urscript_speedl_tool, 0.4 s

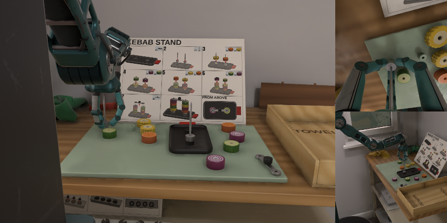R -183 292 880, 0 100 0, 69 0 -73, 24, tips 0 -20 152, 18 10 153, -18 10 152. Camera 331, 0 28 96, 100 0 0

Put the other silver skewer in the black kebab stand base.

speedl(in_tool([0.000, 0.000, 0.000, 0.00, 0.00, 0.00]), a=5)
rq_move(246)
set_thumb([0.000, 0.030, -0.015])
set_index([-0.039, -0.020, -0.023])
set_middle([0.039, -0.023, -0.023])
